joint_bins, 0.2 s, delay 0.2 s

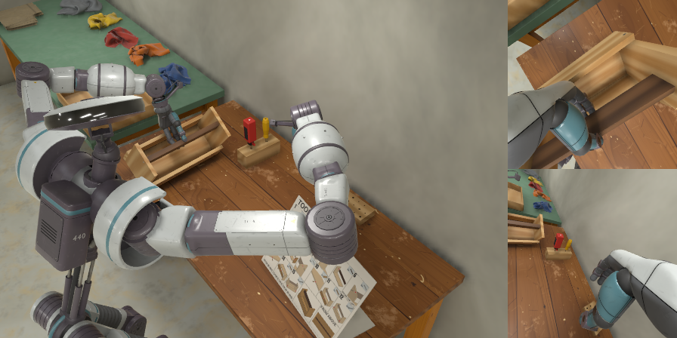R joints 138 64 -105 114 87 -54 23, 707 -238 403, 5 1 -100, 86 50 5, 74, tips 21 10 153, 30 105 155, 6 105 154. L joints 123 70 -112 106 105 -69 112, 635 315 194, -12 -80 -59, -9 -58 81, 43, tips 23 -26 153, 31 -90 154, 6 -90 155. Torso joints 468. Base. Camera -428 -1016 1500, 57 50 -66, 65 -76 -1

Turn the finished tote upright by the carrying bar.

128 128 128 128 128 128 128 160 128 128 128 128 128 128 128 128 128 122 131 131 118 145 127 111 60 128 128 128 128 128 128 128 128 128 128 128 128 128
